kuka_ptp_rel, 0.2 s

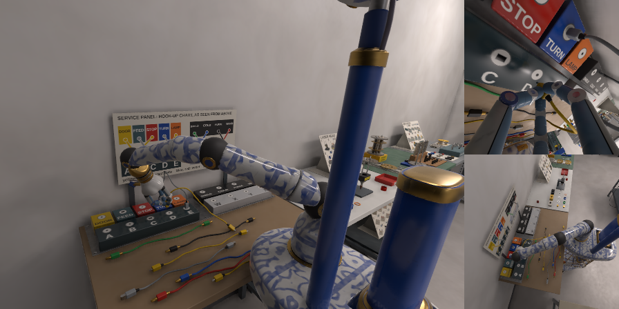R joints -46 66 -23 46 -7 82 117, 592 262 106, 11 -50 -86, 12 -85 51, 5, tips 0 -5 145, 13 3 147, -13 5 147. Torso joints 577. Base. Camera -284 596 611, 76 -58 -30, -59 -81 6

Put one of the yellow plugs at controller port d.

PTP_REL {A1 0.70, A2 3.09, A3 -0.32, A4 -3.69, A5 -0.37, A6 1.98, A7 0.01}
GRIP(0.0)
